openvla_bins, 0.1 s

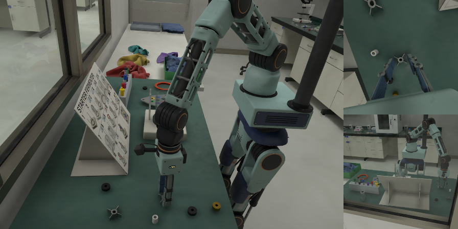R -21 247 793, -7 86 50, -24 -51 83, 46. Base. Camera 642, 8 -86 -50

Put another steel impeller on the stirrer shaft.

128 128 129 128 128 128 84 128 128 128
